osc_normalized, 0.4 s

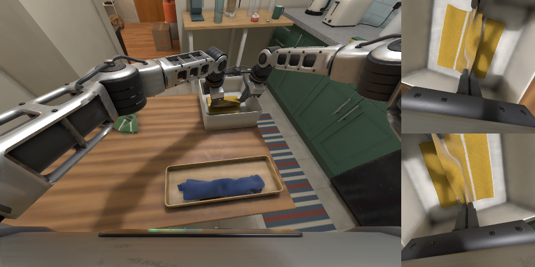R 616 -200 920, 17 16 -97, 98 10 18, 2. L 582 -65 931, 21 -10 -97, -97 -15 -19, 2. Base. Head 0 54. Camera 113 0 1339, 58 0 -81, 0 -100 0

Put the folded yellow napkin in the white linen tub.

[-0.062, -0.008, -0.100, -0.020, 0.121, 0.013, 0.98, -0.070, -0.008, -0.126, -0.015, 0.118, -0.006, 0.96, 0.000, 0.000, 0.000, 0.000, 0.000]
